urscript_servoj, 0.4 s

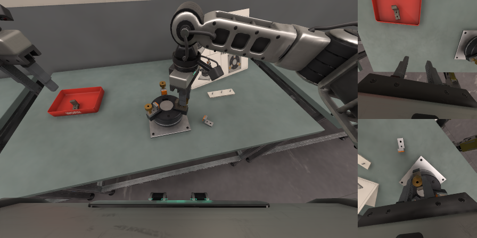R joints 87 18 -82 99 -92 98 15, 403 -20 999, -1 -1 -100, -91 41 0, 24. L joints 95 77 -75 111 -82 108 -146, 369 370 1083, 0 0 -100, -1 -100 0, 45. Torso joints 433. Base. Head 0 55. Camera 112 0 1295, 57 0 -82, 0 -100 0
servoj([1.5123, 0.3168, -1.4375, 1.7287, -1.5996, 1.7087, 0.2597]) # right
rq_move(199) # right
servoj([1.6652, 1.3521, -1.3162, 1.9322, -1.4265, 1.8840, -2.5447]) # left
rq_move(152) # left
set_torso([0.433])
set_base([0.000, 0.000, 0.0000])
set_head([0.0007, 0.9614])

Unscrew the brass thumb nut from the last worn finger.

servoj([1.5194, 0.3140, -1.4459, 1.7316, -1.6017, 1.7071, -0.3816]) # right
rq_move(208) # right
set_base([0.000, 0.000, 0.0001])
